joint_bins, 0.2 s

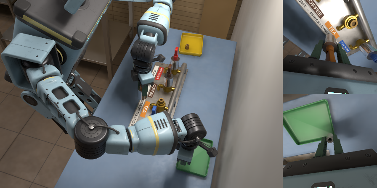R joints 114 42 -95 74 90 -82 35, 605 -318 75, 0 0 -100, -6 -100 0, 19. L joints 129 -1 -101 98 -78 77 131, 384 -84 137, -1 -1 -100, 57 -82 0, 39. Torso joints 408. Base. Camera 573 -822 1033, -16 61 -77, 97 26 0

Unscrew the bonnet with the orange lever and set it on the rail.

128 128 128 128 128 128 128 22 116 125 117 128 114 119 116 67 128 128 128 128
